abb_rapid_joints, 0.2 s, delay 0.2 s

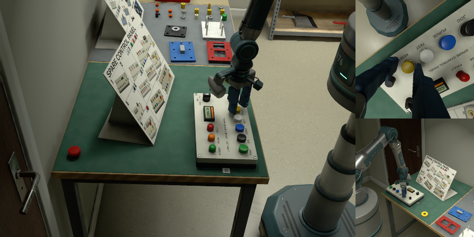R joints -3 63 104 -1 12 60, 532 27 68, 0 0 -100, 83 56 0, 39. Torso joints 463. Base. Camera 871 1071 911, -10 -76 -64, -99 10 4
MoveAbsJ [-3.1,63.1,104.5,-0.6,12.3,59.9], vmax, fine, tool0;
g_MoveTo 39.1;
Set_torso [462.9];
Set_base [0.0,0.0,0.0];

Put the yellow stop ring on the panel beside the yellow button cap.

MoveAbsJ [2.0,57.8,109.0,-0.9,13.2,44.5], vmax, fine, tool0;
g_MoveTo 54.0;
